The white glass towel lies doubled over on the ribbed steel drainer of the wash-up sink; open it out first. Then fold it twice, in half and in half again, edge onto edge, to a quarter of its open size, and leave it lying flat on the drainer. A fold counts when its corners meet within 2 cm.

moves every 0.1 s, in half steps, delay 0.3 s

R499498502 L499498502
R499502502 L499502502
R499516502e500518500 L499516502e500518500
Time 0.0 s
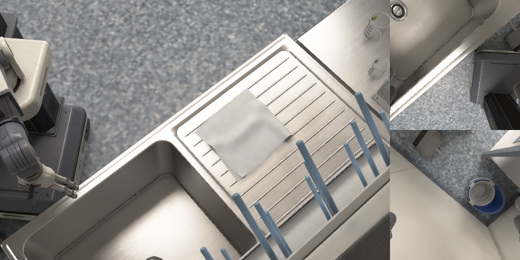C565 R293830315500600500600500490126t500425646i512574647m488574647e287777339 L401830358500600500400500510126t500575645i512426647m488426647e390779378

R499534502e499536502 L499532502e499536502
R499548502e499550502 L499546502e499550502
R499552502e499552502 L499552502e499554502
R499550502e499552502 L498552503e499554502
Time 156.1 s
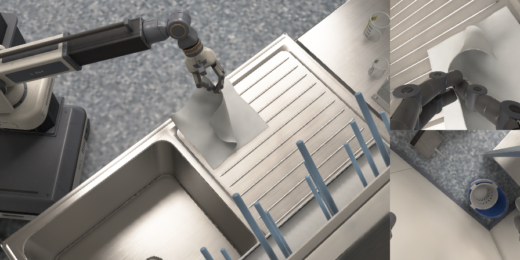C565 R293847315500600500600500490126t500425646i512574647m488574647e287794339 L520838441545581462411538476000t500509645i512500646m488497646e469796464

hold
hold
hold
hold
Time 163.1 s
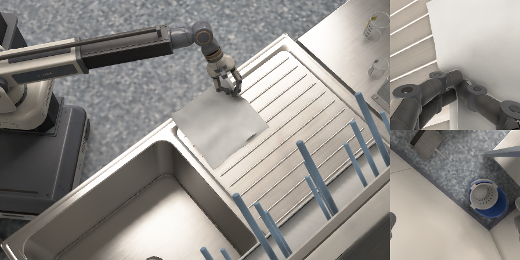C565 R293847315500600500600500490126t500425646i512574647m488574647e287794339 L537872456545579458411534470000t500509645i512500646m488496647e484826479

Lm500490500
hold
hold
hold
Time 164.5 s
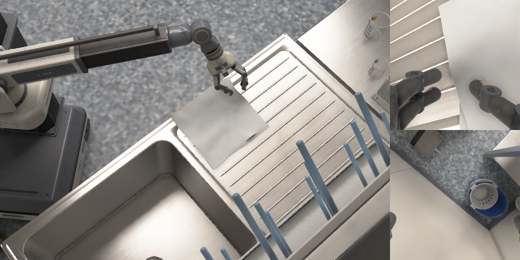C565 R293847315500600500600500490126t500425646i512574647m488574647e287794339 L538866457549579463414538466030t500524645i512477647m488477646e483821477

L484470487500490500500
L492484495
hold
hold
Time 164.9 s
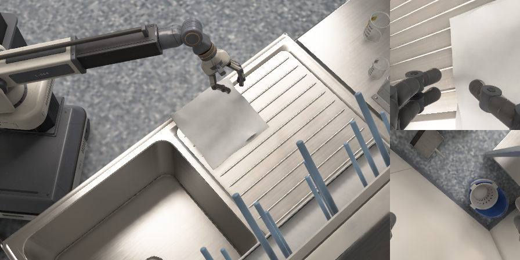C565 R293847315500600500600500490126t500425646i512574647m488574647e287794339 L535857454554579471419540457030t500524645i512477647m488477646e476812469

hold
L494498501498494499500t500505500i500495500m500495500
L490498501497488498500
L486500500492480497500
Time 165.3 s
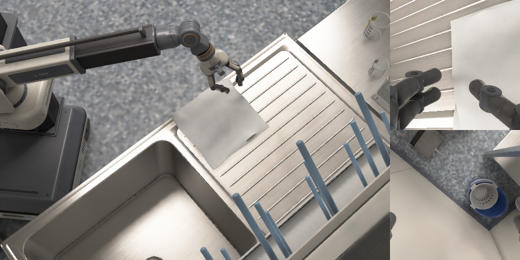C565 R293847315500600500600500490126t500425646i512574647m488574647e287794339 L534854453555579473420540454030t500524645i512477647m488477646e475811468

L480502501488472497500
L476504501485468497500
L474504500485466497500
L476504501485464497500
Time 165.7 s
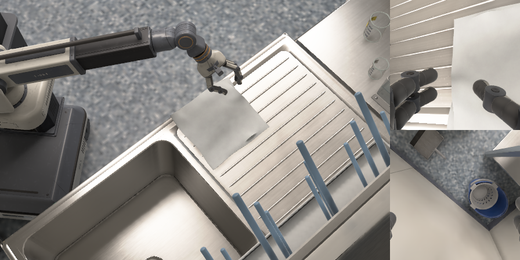C565 R293847315500600500600500490126t500425646i512574647m488574647e287794339 L532855453559577476426538444039t500529645i512473647m488473646e472812467

L476504501486462496500
L476504501486464496500
L477502499485464497500
L478502500485464497500
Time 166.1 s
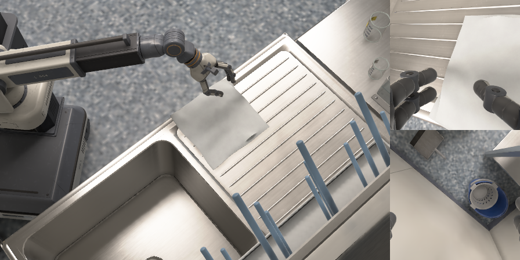C565 R293847315500600500600500490126t500425646i512574647m488574647e287794339 L528856453565574482441533426040t500529645i512472647m488472646e464815463

L476504501485464497500
L476504501486464496500
L476502501486464496500
L477504502485464497500
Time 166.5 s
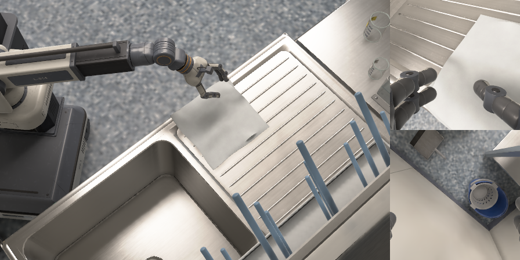C565 R293847315500600500600500490126t500425646i512574647m488574647e287794339 L523857453570571493466524409040t500529645i512472647m488472646e456818458

L478508500485464497500
L480512501485462497500
L479514503485462497500
L479514503485464497500
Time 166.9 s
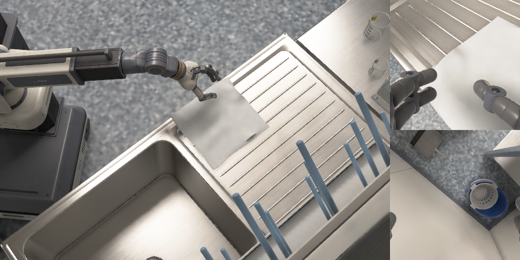C565 R293847315500600500600500490126t500425646i512574647m488574647e287794339 L518859453572569504492515401040t500529645i512472647m488472646e450820453

L480516506486464496500
L481516504486464496500
L481516504485464497500
L481514504485466497500
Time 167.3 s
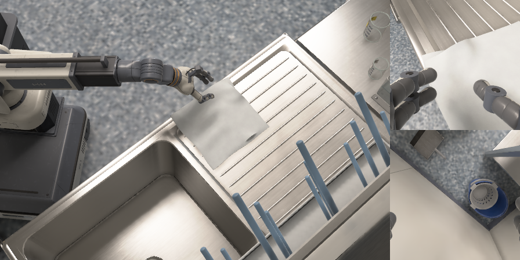C565 R293847315500600500600500490126t500425646i512574647m488574647e287794339 L514862454571569516518504402040t500529645i512472647m488472646e447823448

L483514504486468496500
L486510503489474498500
L491504503493482500500
L494500501
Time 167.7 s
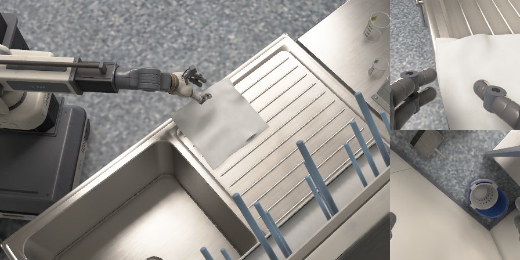C565 R293847315500600500600500490126t500425646i512574647m488574647e287794339 L511866455568569525539495408040t500529645i512472647m488472646e445826444

hold
hold
hold
L497500501492500497500
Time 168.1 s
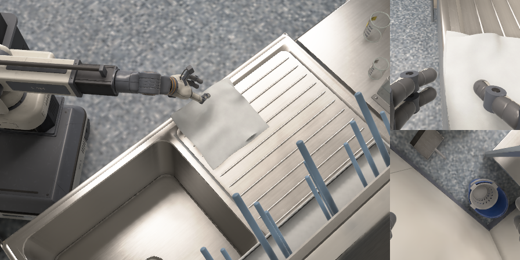C565 R293847315500600500600500490126t500425646i512574647m488574647e287794339 L509868456564570530551489415040t500529645i512472647m488472646e445827442

L496504502484498495500
L495510504476496494500
L496514502469496492500
L494516501465496492500
L493516503464496493500
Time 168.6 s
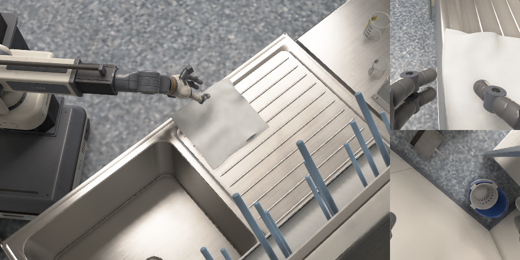C565 R293847315500600500600500490126t500425646i512574647m488574647e287794339 L509868455565571528551486415040t500529645i512472647m488472646e444827443

L493516503465496492500
L496518502465496492500
L496520502474496493500
L495522504483498496500
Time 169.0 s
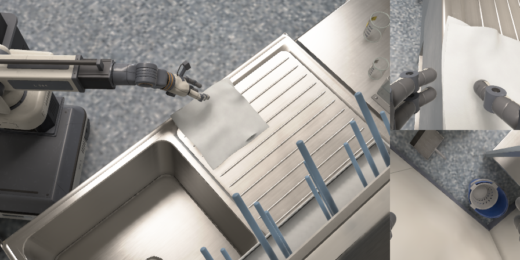C565 R293847315500600500600500490126t500425646i512574647m488574647e287794339 L508872455568572512553462424040t500529645i512472647m488472646e441830450

L494518501
L495512504
L492506509498500499500
L489502514
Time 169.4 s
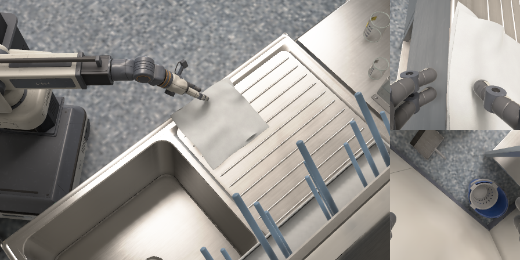C565 R293847315500600500600500490126t500425646i512574647m488574647e287794339 L508877455572570500553446434040t500529645i512472647m488472646e439835456

L489500514500500500500
L491498511t500498500
hold
Lt500496499
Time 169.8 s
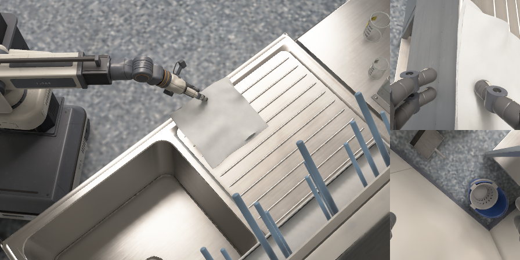C565 R293847315500600500600500490126t500425646i512574647m488574647e287794339 L506879457572569499552445435041t500531646i512472647m488472646e437836458

hold
Lt500495499
Lt500495499
Lt500494499
hold
L499496502t500494499
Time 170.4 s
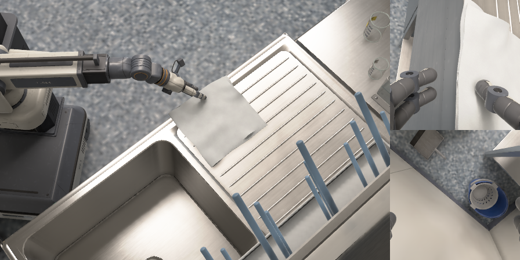C565 R293847315500600500600500490126t500425646i512574647m488574647e287794339 L505878458572569499552445435042t500531646i512472647m488472646e436836459

L499494502500500500500t500494499
L501490498498500499500
L507488493
L510490488t500499500
L513492484502500501500t500503501
L511490486509500508500t500504501
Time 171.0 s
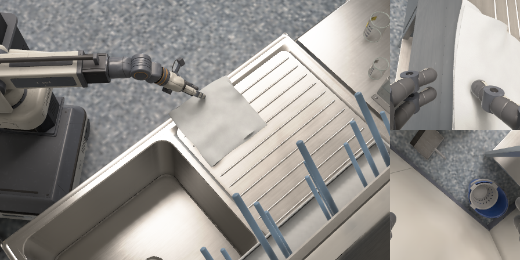C565 R293847315500600500600500490126t500425646i512574647m488574647e287794339 L506877458572569499552444435037t500526645i512472647m488472646e436836459

L510486488517500514500
L508482491522500517500
L505480492526500519500
L507478493525500521500
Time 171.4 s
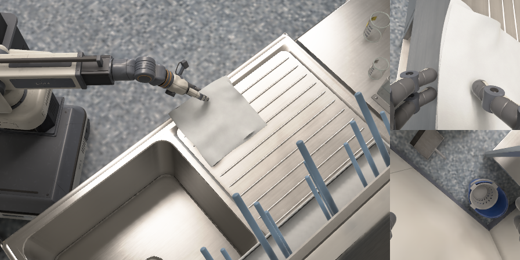C565 R293847315500600500600500490126t500425646i512574647m488574647e287794339 L508876455571571500553447434038t500527645i512472647m488472646e440834456

L508478491523500520500
L507482490521500516500
L508488488517500514500
L507492490514500511500
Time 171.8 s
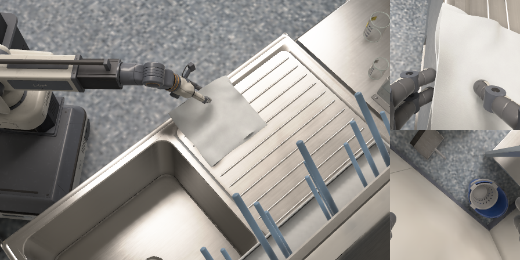C565 R293847315500600500600500490126t500425646i512574647m488574647e287794339 L510873453559579515559469426040t500529646i512472647m488472646e447828448

L507496493509500508500
L503496495505500503500
hold
hold
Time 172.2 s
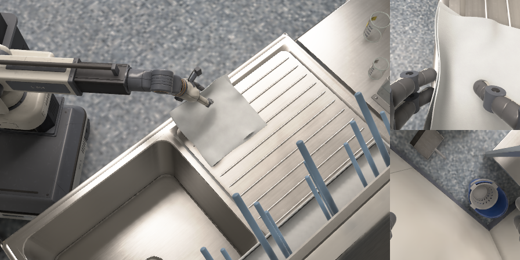C565 R293847315500600500600500490126t500425646i512574647m488574647e287794339 L511871451552582524562484423040t500529646i512472647m488472646e455824441

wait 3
L498498503
hold
L499498502
hold
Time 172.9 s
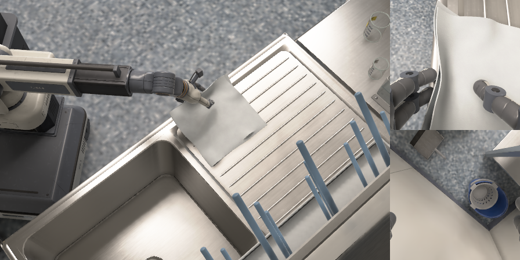C565 R293847315500600500600500490126t500425646i512574647m488574647e287794339 L512871451551582525562486423040t500529646i512472647m488472646e456824440

hold
L496498502502500501500t500495500i500506500m500505500
L495498504
L495498504502500501500t500495500
L495498504502500501500t500495500i500506500m500505500
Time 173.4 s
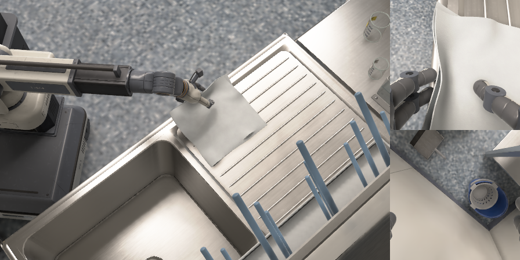C565 R293847315500600500600500490126t500425646i512574647m488574647e287794339 L512871451551582525562485423040t500529646i512472647m488472646e456824440

L495498504t500495500i500506500m500505500
L495498504501500503500t500495500i500506500
L497498505t500495500i500506500m500505500
L497498505502500501500t500495500i500506500m500505500
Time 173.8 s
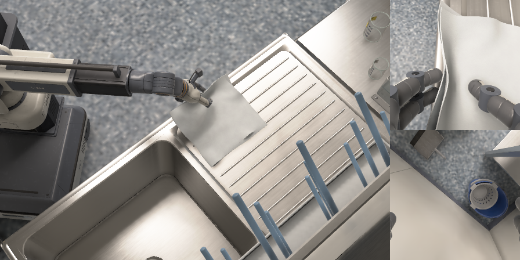C565 R293847315500600500600500490126t500425646i512574647m488574647e287794339 L511871451550582527562487422027t500523646i512479647m488478646e456824440

L495498504503500502500t500495500i500506500
L495498504t500495500i500506500m500505500
L497498505502500501500t500495500i500506499m500505500
L496498507t500495500i500506499m500505500
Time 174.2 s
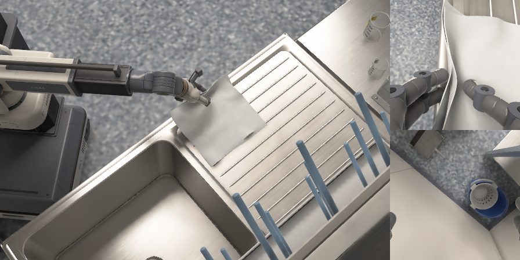C565 R293847315500600500600500490126t500425646i512574647m488574647e287794339 L511872452549583527562489422015t500517646i512486647m488483646e456824440

L495498504502500501500t500495500i500506500m500505500
L495498504t500495500i500505500m500505500
L496498502502500501500t500494500i500506500m500505500
Lt500493499i500507499m500505500
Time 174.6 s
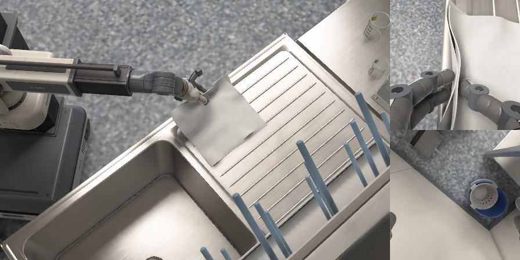C565 R293847315500600500600500490126t500425646i512574647m488574647e287794339 L510872453548583528562491422003t500511646i512492647m488489647e456824440

L498496503t500498499m500506500
Li500504498m500507499
Lm500508499
Lt500492497i500507497m500504498
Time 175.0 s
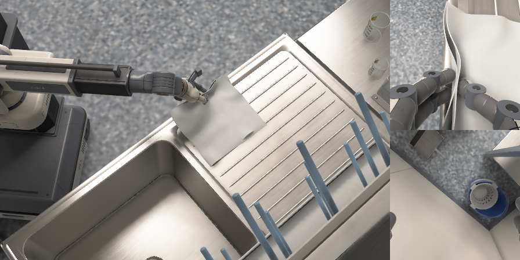C565 R293847315500600500600500490126t500425646i512574647m488574647e287794339 L510872453548583529562492422001t500510647i512493649m488491648e456824440

L498498499t500488496i500509496m500505497
Lt500487495i500510496m500505496
hold
Lm500507497
hold
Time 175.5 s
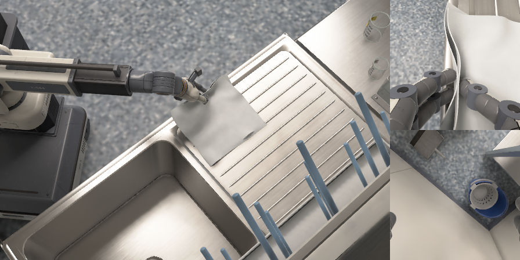C565 R293847315500600500600500490126t500425646i512574647m488574647e287794339 L510872454548583529562492422000t500511647i512494648m488494648e456824440

hold
L501492498
L505486492502500501500
L514476483503500502500
L518466476505500503500
L522458474505500503500
L523454472505500503500
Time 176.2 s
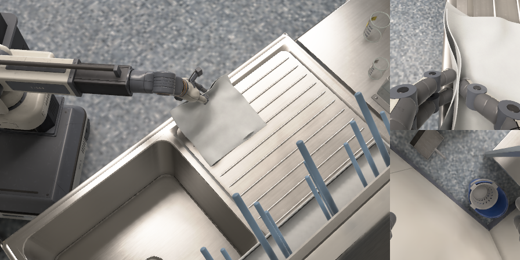C565 R293847315500600500600500490126t500425646i512574647m488574647e287794339 L510871453547583530562492422000t500510647i512494648m488493647e457823439

L522456469505500503500
L523456468
L525458466502500501500
L527464465502500501500
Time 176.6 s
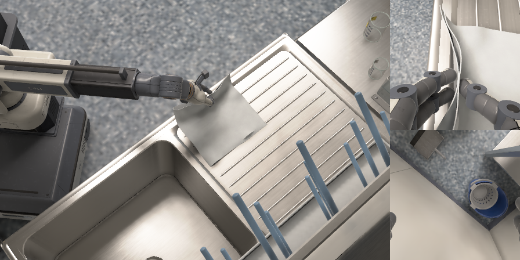C565 R293847315500600500600500490126t500425646i512574647m488574647e287794339 L515864447545583533562497422000t500510647i512494648m488493647e463817433

L530472462
L531484460501502498500
L528496461501504496500
L526506464502504494500
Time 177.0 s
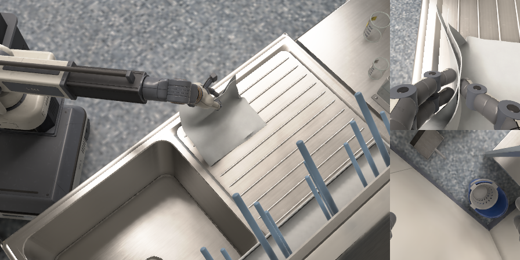C565 R293847315500600500600500490126t500425646i512574647m488574647e287794339 L520856440544583534562499422000t500510647i512494648m488493647e469810426

L520508473502504494500
L514506483501504496500
hold
L499498497
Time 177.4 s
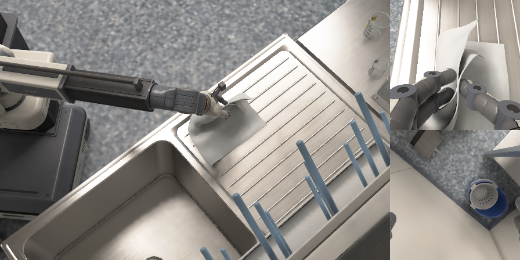C565 R293847315500600500600500490126t500425646i512574647m488574647e287794339 L527855432546582534561499421000t500510647i512494648m488493647e475810419

hold
hold
hold
hold
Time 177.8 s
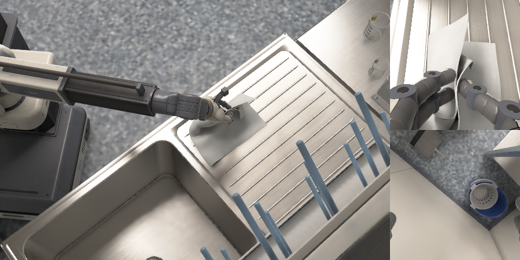C565 R293847315500600500600500490126t500425646i512574647m488574647e287794339 L529856429548581534559498420000t500510647i512494648m488493647e475811417

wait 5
L498496503
L493494507
L490490512501498503500
L483486522499496504500
L479484529498496506500
L472490536498496503500
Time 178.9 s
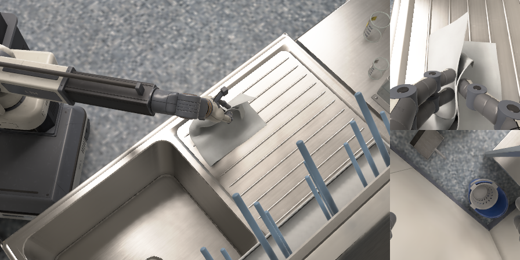C565 R293847315500600500600500490126t500425646i512574647m488574647e287794339 L528856430548581534559498420000t500510647i512494648m488493647e475811417

L468498539498496503500
L468508539
L470516538
L474522533
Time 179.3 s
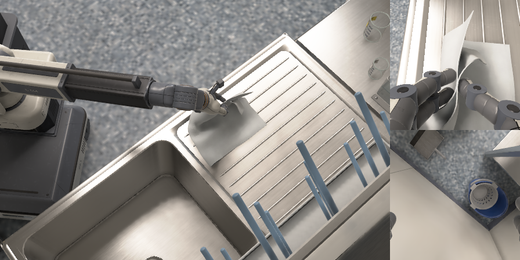C565 R293847315500600500600500490126t500425646i512574647m488574647e287794339 L524854435545583534561499421000t500510647i512494648m488493647e473809421

L477524528498500499500
L481518521
L487510516
hold
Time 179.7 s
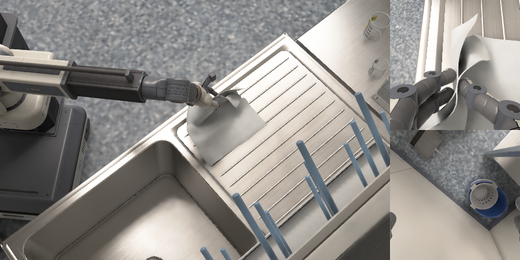C565 R293847315500600500600500490126t500425646i512574647m488574647e287794339 L518858443544583534562499422000t500510647i512494648m488493647e468812428

L498500503
hold
hold
hold
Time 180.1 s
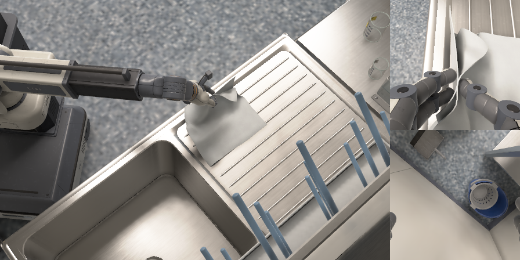C565 R293847315500600500600500490126t500425646i512574647m488574647e287794339 L516861446544583534562499422000t500510647i512494648m488493647e465814431

hold
hold
hold
hold
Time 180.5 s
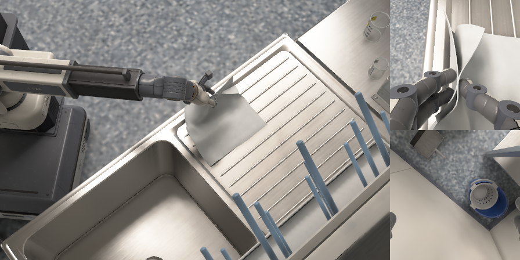C565 R293847315500600500600500490126t500425646i512574647m488574647e287794339 L516861446544583534562499422000t500510647i512494648m488493647e465814431

hold
hold
hold
hold
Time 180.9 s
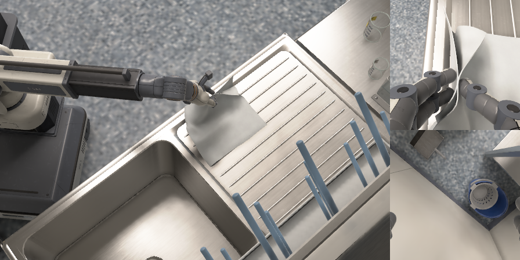C565 R293847315500600500600500490126t500425646i512574647m488574647e287794339 L516861446544583534562499422000t500510647i512494648m488493647e465814431

L495500504498498496500
L490506508493496493500
L486514515488494490500
L482518520484494487500
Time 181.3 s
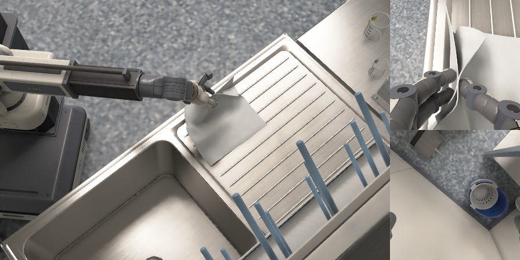C565 R293847315500600500600500490126t500425646i512574647m488574647e287794339 L516861446544583534562498422000t500510647i512494648m488493647e465814431

L479522525482494484500
L478524524479494481500
L479524525477494480500
L480522523476496478500
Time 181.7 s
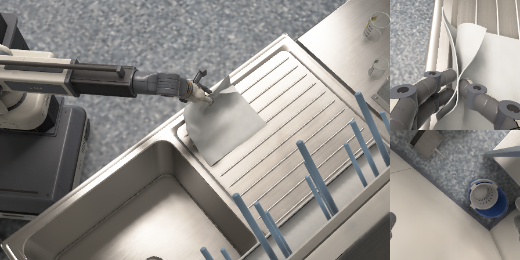C565 R293847315500600500600500490126t500425646i512574647m488574647e287794339 L514865449549582528565487425000t500510647i512494648m488493647e460818435

L481518521478496479500
L484516518480498480500
L489512514485498486500
L492506509489500491500
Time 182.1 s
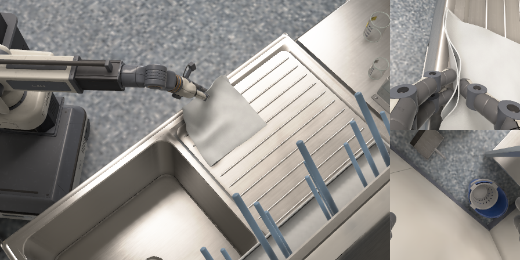C565 R293847315500600500600500490126t500425646i512574647m488574647e287794339 L510870453561578517564465431000t500510647i512494648m488493647e450824445

L496502507
hold
Lt500490496i500509496m500505498
Lt500491496m500504498
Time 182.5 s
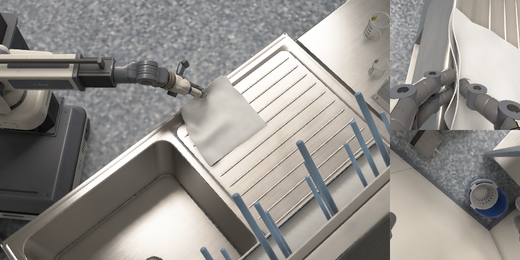C565 R293847315500600500600500490126t500425646i512574647m488574647e287794339 L508872455567573510561453436000t500510647i512494648m488494647e442829451

Lt500490496m500505498
L497498501498500499500t500489496i500510496
L495498504498502496500m500506498
L494500506496504495500t500488495
L496500507494506494500m500506497
L497500505
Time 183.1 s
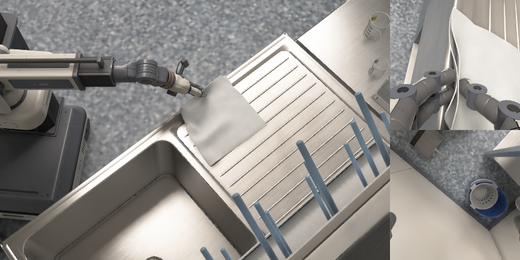C565 R293847315500600500600500490126t500425646i512574647m488574647e287794339 L508872455568573509561452436000t500511647i512494648m488494647e442829451

hold
Li500511495
hold
hold
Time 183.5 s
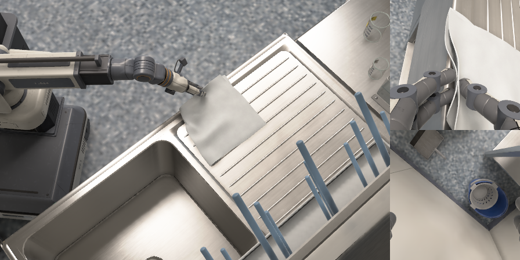C565 R293847315500600500600500490126t500425646i512574647m488574647e287794339 L507873456570571505557448436000t500510647i512493649m488495647e440831454

L498498503498500499500t500491496i500508496m500503498
L495498504497500498500t500502498i500496498m500493500
L494500506495502497500t500514498i500484498m500484500
L494502506496504495500t500518499i500481498m500484500
L497504505498506496500t500517500i500481499m500478501
L497506505497506498500t500509500i500489500m500478502
